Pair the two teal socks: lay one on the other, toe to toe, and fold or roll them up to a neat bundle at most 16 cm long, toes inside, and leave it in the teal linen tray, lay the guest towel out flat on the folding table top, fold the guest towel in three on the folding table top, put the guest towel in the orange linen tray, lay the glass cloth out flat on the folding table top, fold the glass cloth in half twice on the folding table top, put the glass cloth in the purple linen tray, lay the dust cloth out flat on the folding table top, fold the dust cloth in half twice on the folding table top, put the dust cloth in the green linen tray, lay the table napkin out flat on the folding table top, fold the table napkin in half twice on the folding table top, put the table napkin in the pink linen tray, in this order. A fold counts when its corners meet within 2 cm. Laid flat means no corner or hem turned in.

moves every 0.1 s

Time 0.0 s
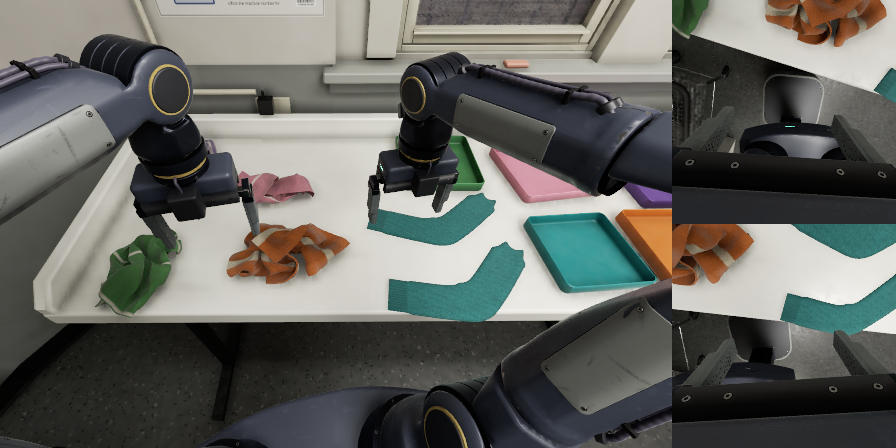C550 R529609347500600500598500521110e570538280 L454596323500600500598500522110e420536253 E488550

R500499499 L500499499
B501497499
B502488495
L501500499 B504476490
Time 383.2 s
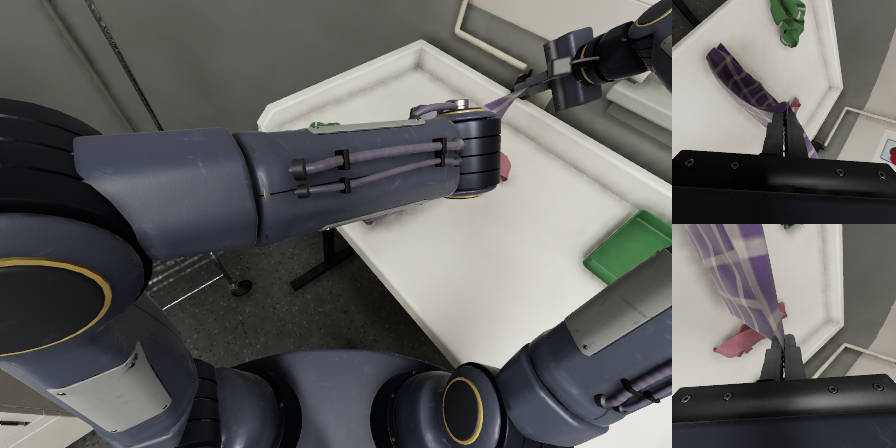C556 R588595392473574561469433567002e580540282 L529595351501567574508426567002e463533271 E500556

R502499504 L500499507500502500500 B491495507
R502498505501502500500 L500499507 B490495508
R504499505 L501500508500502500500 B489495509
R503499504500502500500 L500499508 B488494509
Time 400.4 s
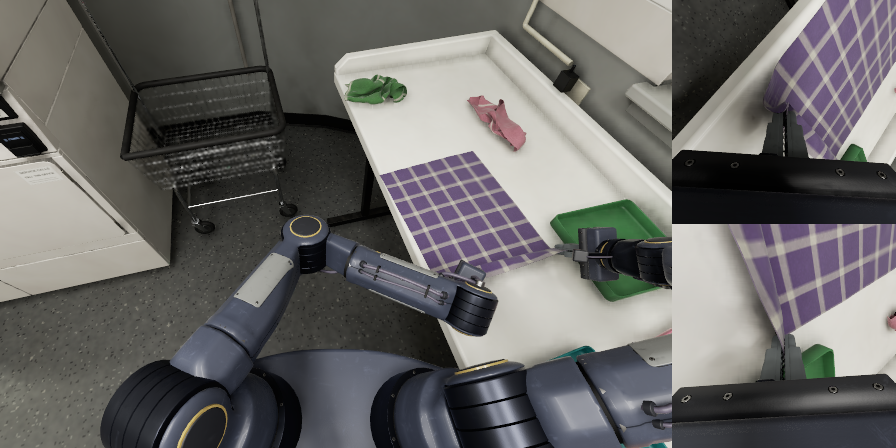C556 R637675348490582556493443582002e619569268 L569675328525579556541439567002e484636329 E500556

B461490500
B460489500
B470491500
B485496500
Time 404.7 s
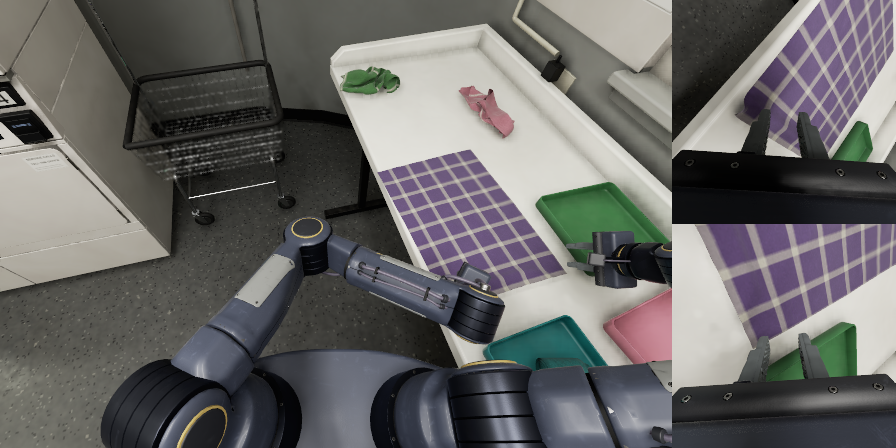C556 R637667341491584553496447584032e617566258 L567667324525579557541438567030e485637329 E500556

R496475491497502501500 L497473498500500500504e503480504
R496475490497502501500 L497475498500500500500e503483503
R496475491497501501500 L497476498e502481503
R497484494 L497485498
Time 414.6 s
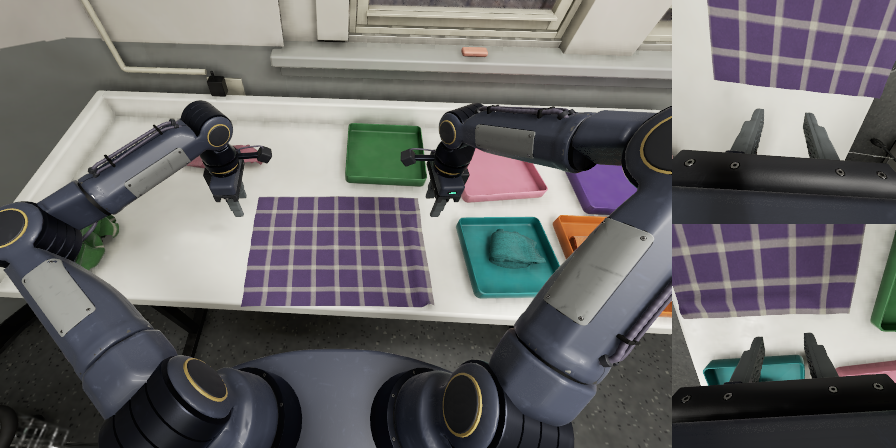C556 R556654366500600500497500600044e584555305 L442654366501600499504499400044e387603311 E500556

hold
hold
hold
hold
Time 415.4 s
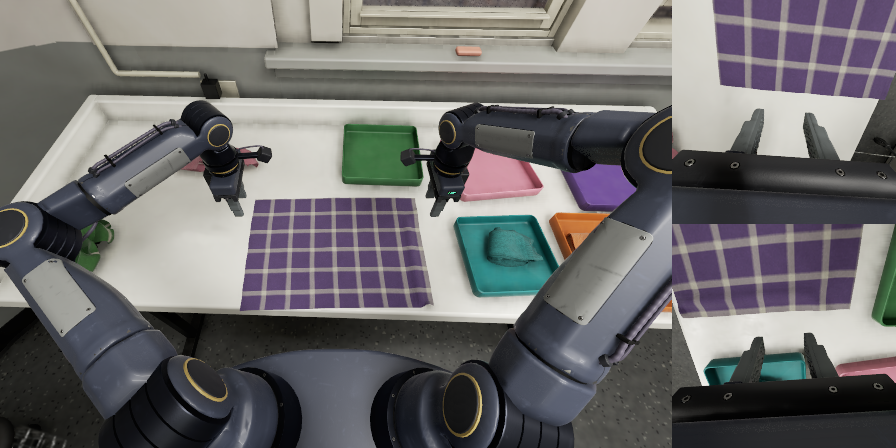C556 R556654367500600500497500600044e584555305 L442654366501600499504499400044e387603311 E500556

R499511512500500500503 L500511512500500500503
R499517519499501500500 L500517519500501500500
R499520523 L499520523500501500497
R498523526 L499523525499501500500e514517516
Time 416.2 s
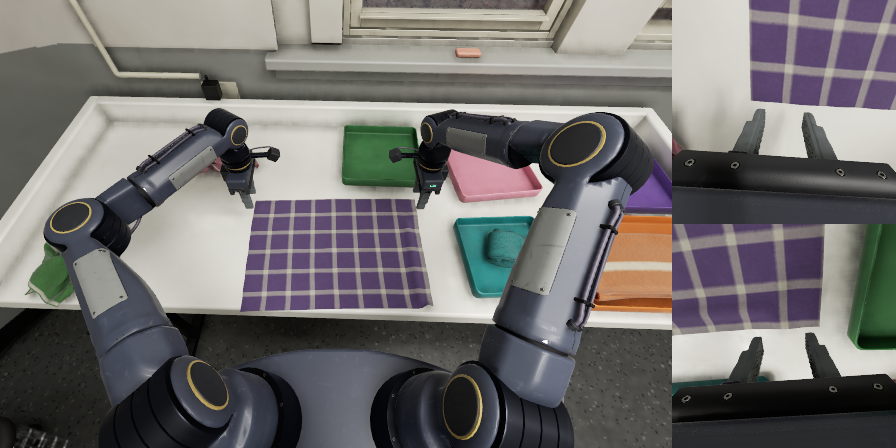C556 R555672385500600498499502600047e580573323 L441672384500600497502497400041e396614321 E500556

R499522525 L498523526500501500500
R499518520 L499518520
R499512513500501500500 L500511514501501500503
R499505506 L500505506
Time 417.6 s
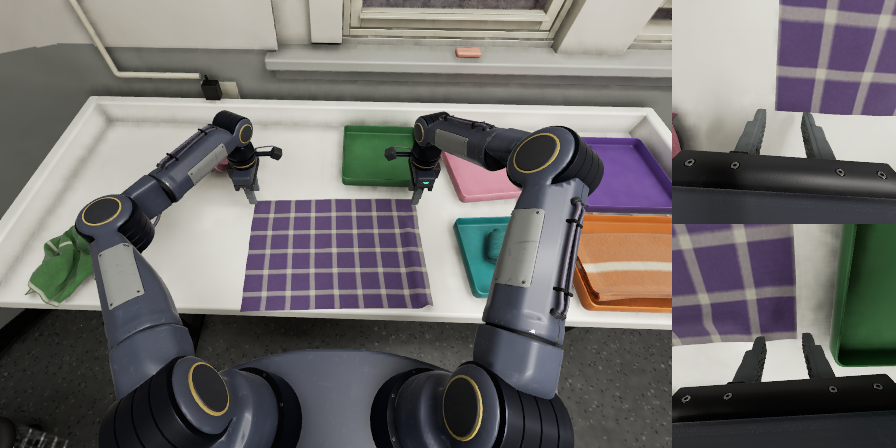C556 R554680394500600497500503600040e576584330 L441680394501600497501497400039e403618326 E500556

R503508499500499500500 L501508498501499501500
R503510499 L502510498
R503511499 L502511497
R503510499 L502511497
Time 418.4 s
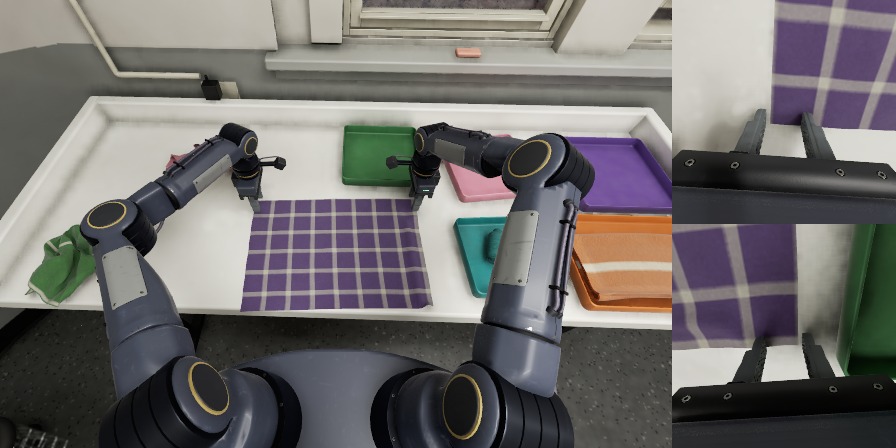C556 R556687394500600497499503600040e576589332 L442687393500600497502497400039e403621326 E500556

hold
hold
R500500499
R500501499 L500501499
R500502499 L500502499
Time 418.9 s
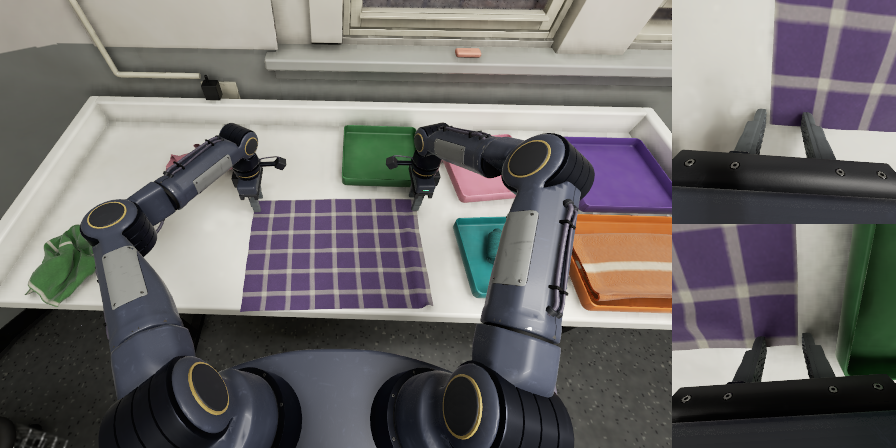C556 R556688395500600497499503600040e576589332 L442687393500600497502497400039e403621326 E500556

R500502499 L500502499
R500502499 L500502499
R500503499 L500502499
R500503499 L500503499
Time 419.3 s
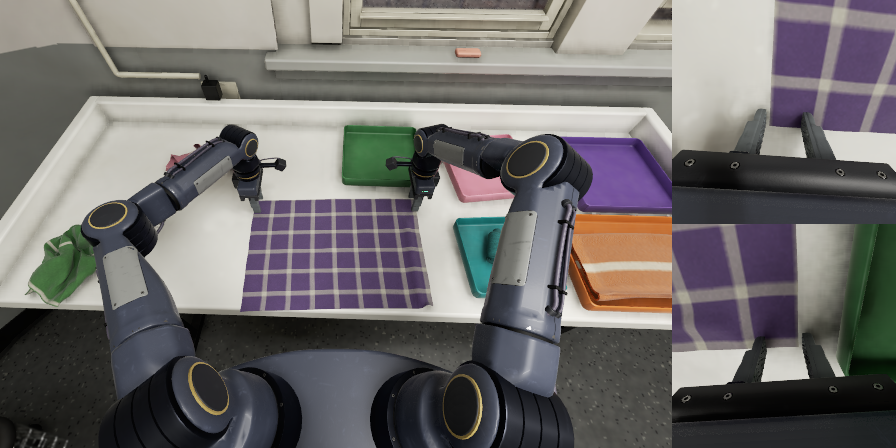C556 R556689395500600497499503600040e576589332 L442689393500600497502497400039e403622326 E500556

hold
hold
L500502499
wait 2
R500502498500499501494 L500502499500501500495
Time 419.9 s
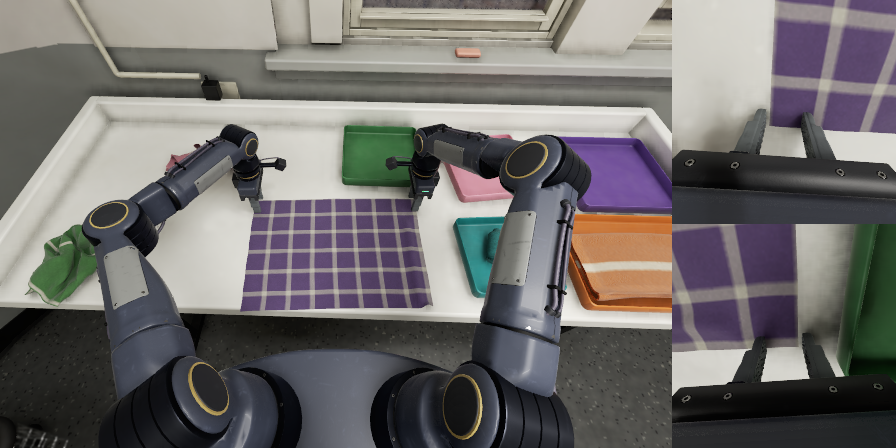C556 R556689395500600497499503600040e576590332 L442689393500600497502497400039e404622327 E500556

R500502497 L500502498
R500502496500500500492 L500502496500501500492
R500502495 L500502496500500500493
R500502495 L500502496500500500493
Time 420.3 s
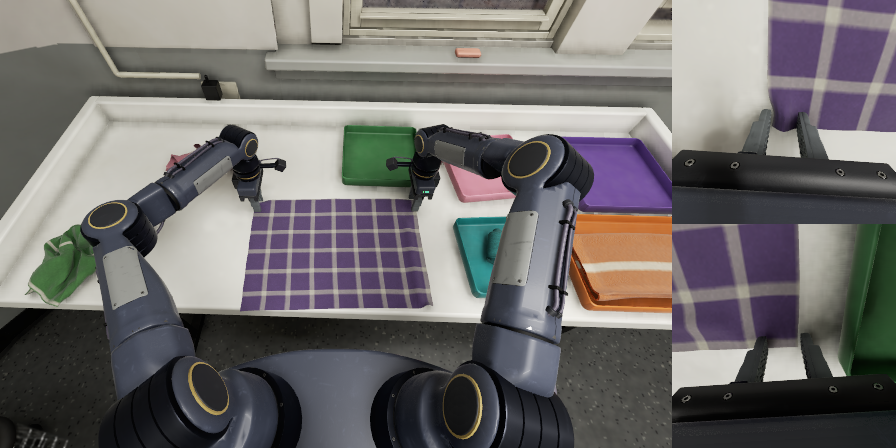C556 R556688394500600497499503600032e577589332 L442688393500600497501497400029e403621326 E500556

R501502496499500500492 L500502496
R501502495 L500501496499500500496
R500502496499500500495 L500502496
R500502496499500500492 L500502496499500500495
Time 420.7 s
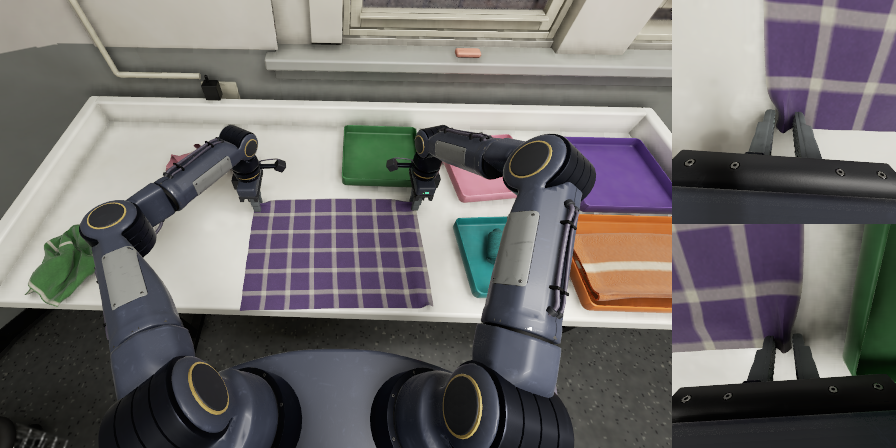C556 R556688393500600496499504600019e577589332 L442688392500600496501496400020e403621326 E500556

R500502496499500500500 L500501495499500500500
R500502496498499500494 L500502496498500500495
R500502495 L500502496498500501500
R500502496498500500497 L500502496498500501497
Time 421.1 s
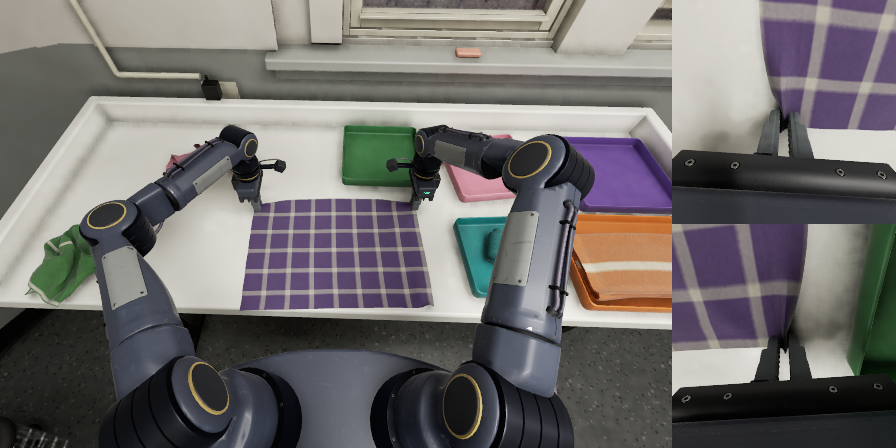C556 R556688392500600494498506600010e577589332 L442688390500600494501494400009e403621326 E500556

R500502495 L500501495498500500500
R500502496498500500497 L500502496498500500497
R500502495 L500502496
hold
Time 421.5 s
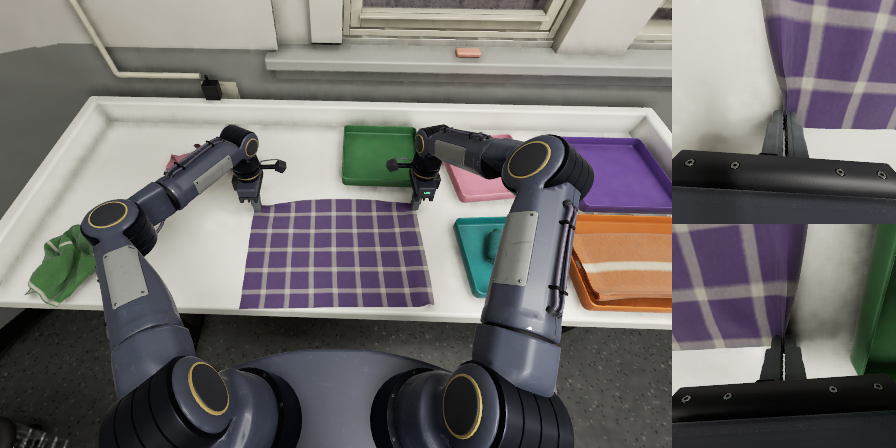C556 R556688391500600491498509600003e577589332 L442688389500600491501491400003e403621326 E500556

hold
hold
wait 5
R500497497502500500500 L499497497502500500500
R500492495504500500500 L499492495504500500500
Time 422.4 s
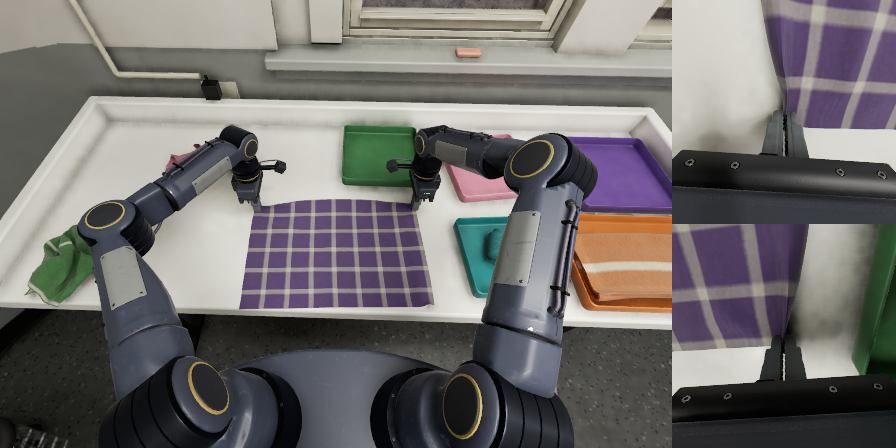C556 R556688390500600493498507600003e577588331 L442688388500600493501493400003e403621325 E500556

R500485492507501499500 L500486492507499500500
R500481489509501499500 L500482490509499500500
R500481487510500500500 L500481488510500500500
R500482486510500500500 L500482486510500500500e480491484
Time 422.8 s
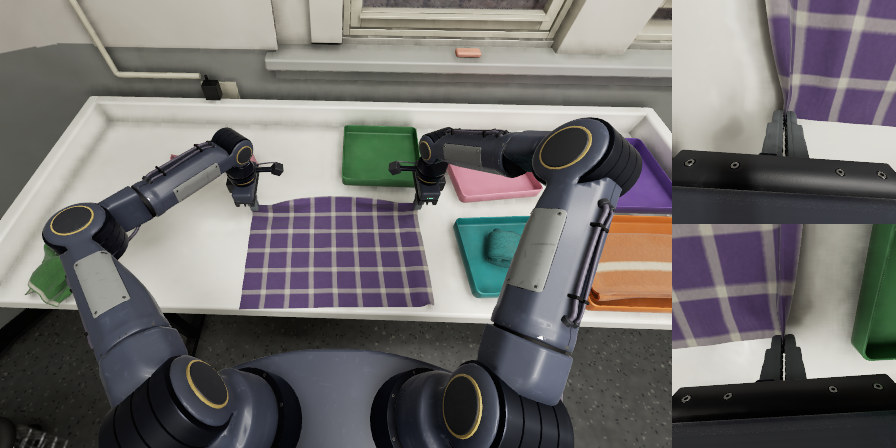C556 R556681386500600506499494600003e580577325 L442681385500600506502506400003e395616320 E500556

R500483485510500500500 L501483483510500500500e481493484
R500484483510500500500 L500484482510500500500
R500486481510500500500 L500486481510500499500
R500489480510500500500 L500490480510500500500
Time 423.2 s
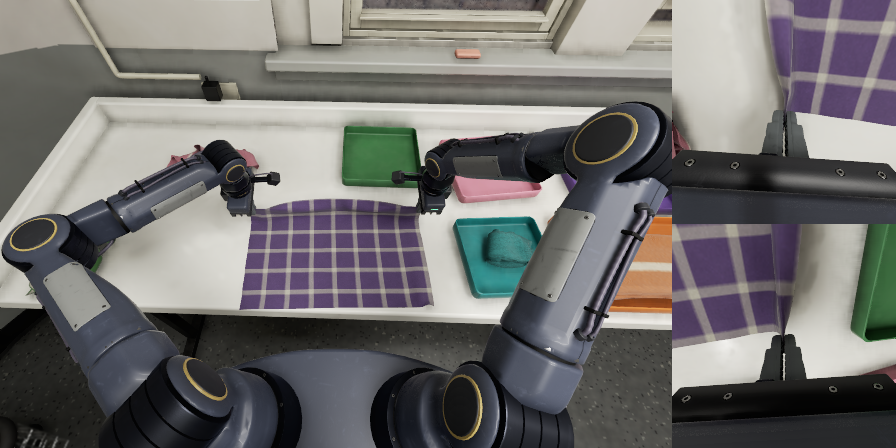C556 R556676379501598520499480598003e581565317 L442676378500598520502520402003e387613312 E500556

R500491480510500500500 L500492480510500500500
R500493480511500500500 L501493480511500500500e485498481
R500494479511500500500 L501494480511500500500e485499480
R500495480511500500500 L501495480511500500500e487500482
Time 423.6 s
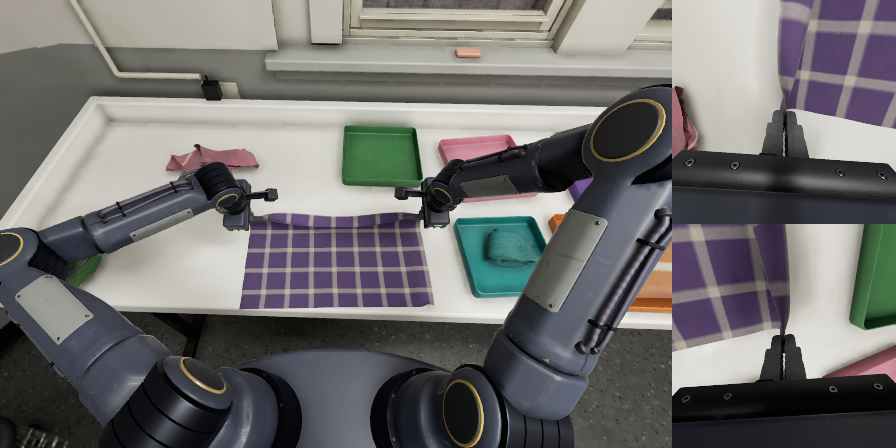C556 R556673373500594533499467594003e577555310 L442673371500594533502533406003e380610304 E500556

R501496484509500500500e471483492 L501497483509500500500
R499497488506500500500e473487496 L501498488506500500500
R501500488504500500500e483494496 L501500490504500500500
R501500487503500500500e498497496 L500498490504500500500
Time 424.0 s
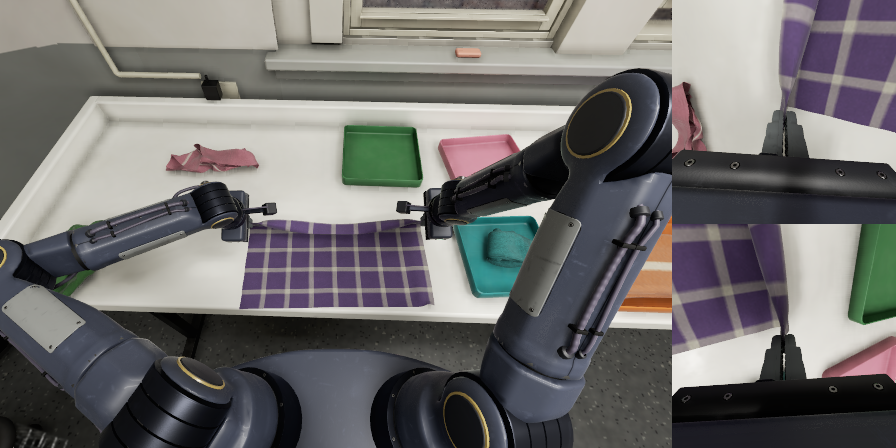C556 R556671366500590543499457590003e567549306 L443672365500590543502543410003e377611299 E500556

R501499489504500500500e513500496 L500498490505500500500
R500500490505500500500e523504496 L501499489505500500500
R500499492506500501500e528506495 L501499490505500500500
R500498495505500501500e521506496 L501499493
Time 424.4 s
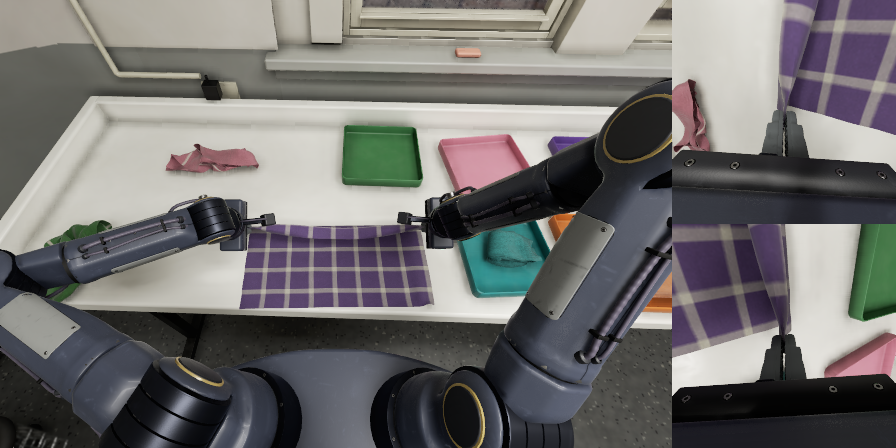C556 R556671363500587549499451587003e574550305 L443671361500587549502549413003e375611295 E500556

R500498498e509502499
Re502501501
L500500499
hold
hold
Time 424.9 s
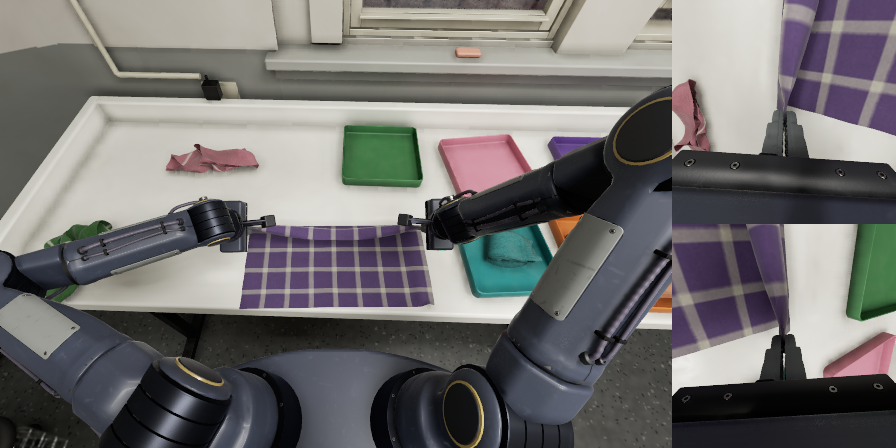C556 R556671362500587550499450587003e577551304 L443672361500587549502549413003e374611295 E500556

B496500500
B485500500
B469500500
B456500500
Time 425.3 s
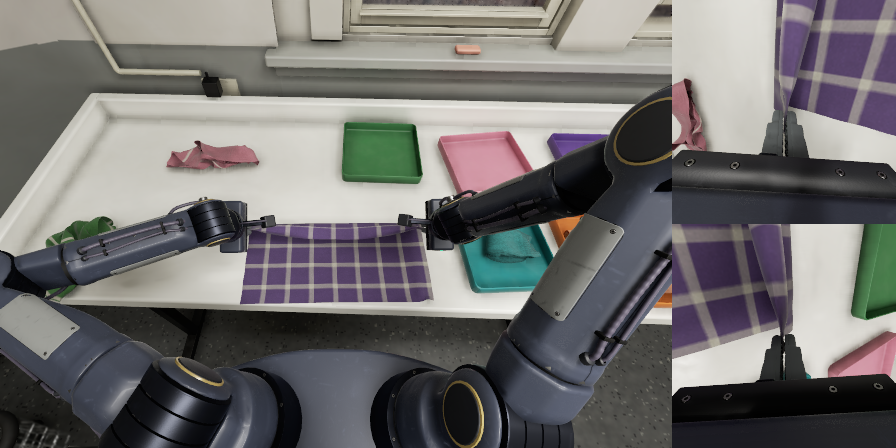C556 R556672361500587549499451587003e577550300 L443672360500587549502549413003e374611291 E500556

B453500500
B459500500
B475500500
hold
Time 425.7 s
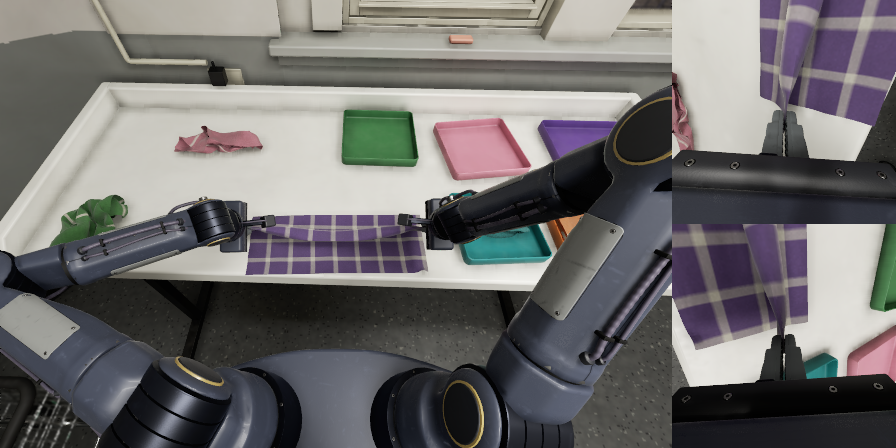C556 R556671364500586550499450586003e577551306 L443671362500587550502550413003e374612297 E500556

hold
hold
hold
hold
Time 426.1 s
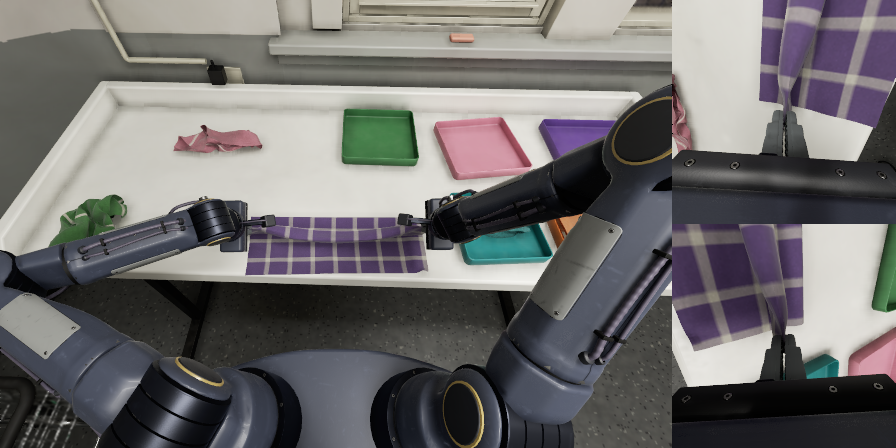C556 R556671362500587550499450587003e577551304 L443672361500587549502549413003e374611295 E500556

hold
hold
hold
hold
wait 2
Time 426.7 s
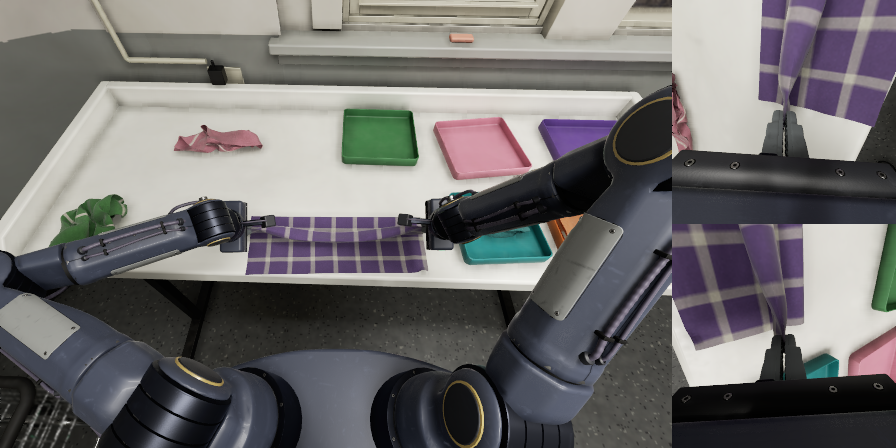C556 R556671363500587550499450587003e577551304 L443672361500587549502549413003e374611295 E500556

R501500494501500500500 L501499495501500500500
R501500490502500500500 L502500490502500500500
R501501485504500500500 L502501485504500500500
R501503484505500500500 L502503483505500500500
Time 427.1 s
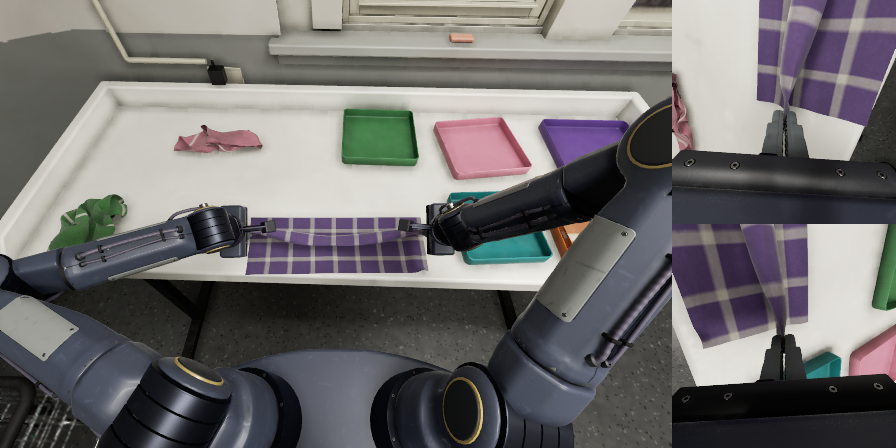C556 R556672359500585552499448585003e581552303 L443672357500586552502552414003e374612293 E500556

R502505483505500500500 L503504483505500500500
R501506484505500500500 L503505484505500500500
R501506486505500500500e510508503 L502507486505500501500e497514493
R500507487505500500500e515515505 L501507487505500501500e497516492
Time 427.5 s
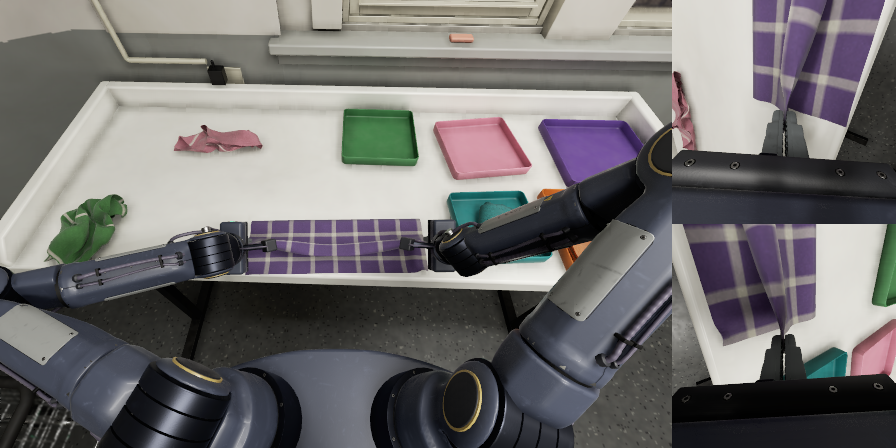C556 R556674353500582558499442581003e588556304 L444674351500582558502558419003e372616290 E500556

R500508489504500500500e516517507 L500508489504500500500
R500510491503500501500e514517509 L501508491503500500500
R500512493e510517510 L500512492
R500513493e512520510 L500513493
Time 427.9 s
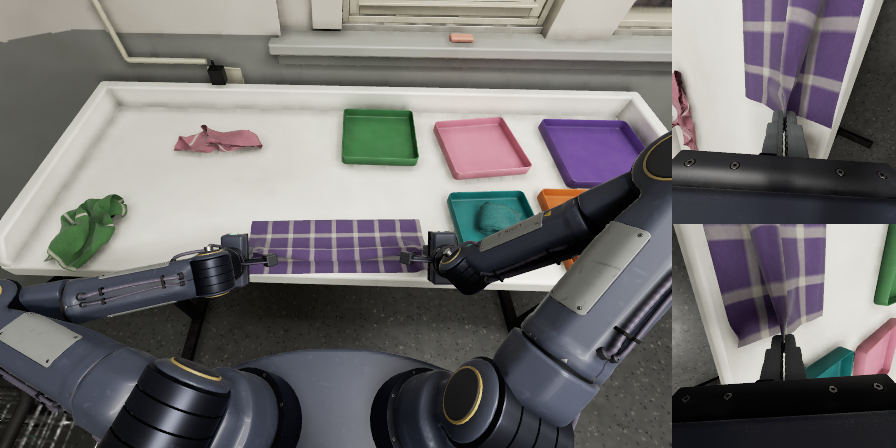C556 R556678350499579561499439579003e594563307 L444678348499579561502561421003e371622287 E500556

R500514494e515523509 L500514495
R500514495e513523508 L500514496
R500512497e509519507 L500512497
R500508498e506513504 L500508498
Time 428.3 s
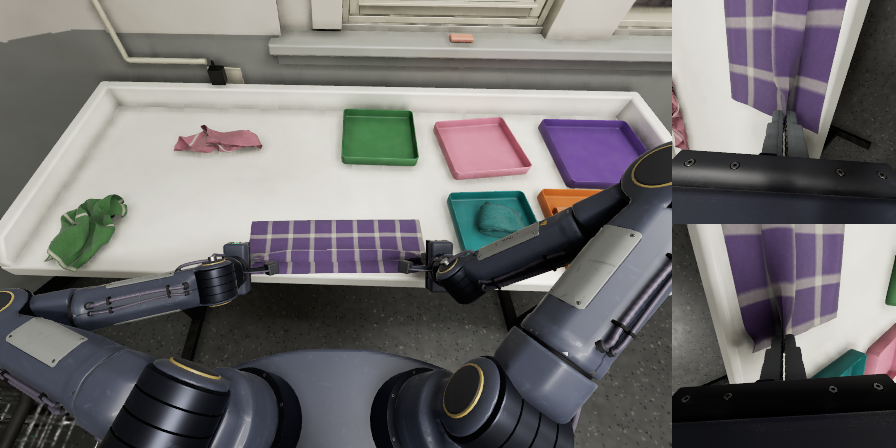C556 R556684348499579561499439579003e599572310 L444684346499579561502561421003e371626286 E500556

Re504507502
hold
hold
hold
hold
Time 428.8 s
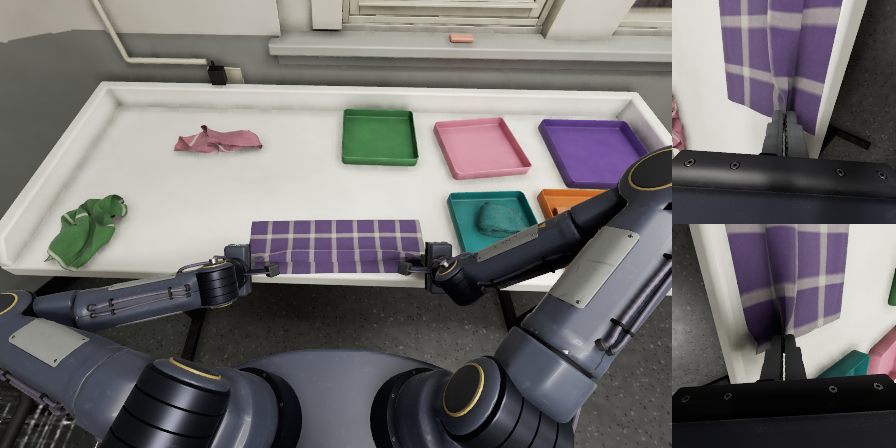C556 R556685348499579561499439579003e600574311 L444685346499579561502561421003e371627286 E500556

R500501499500500500515 L500501499500500500514
R500503500500500500509e504506501 L500502499500500500509
L500501500
R501500501500500500519 L501499501500500500519
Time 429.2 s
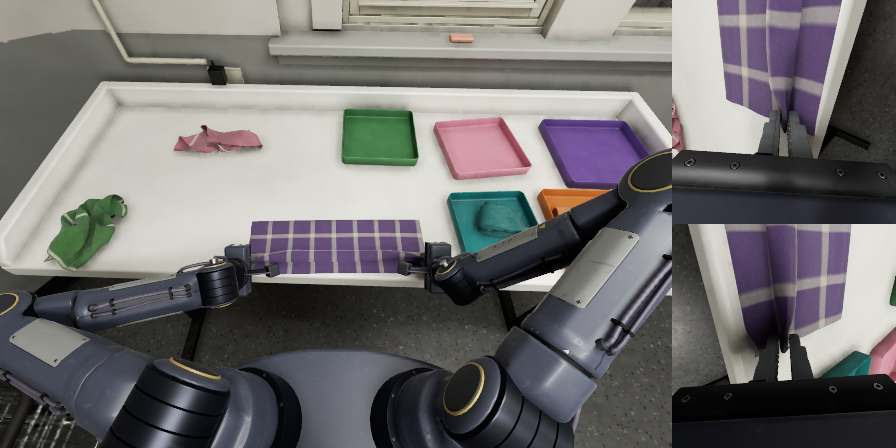C556 R556686348499579562499438579017e601575311 L444686346499579561502561421012e371628286 E500556

R500497502 L500497502
R500498504500500500509 L500496504501500500514
R500496504 L500495504
R500496502 L500495503
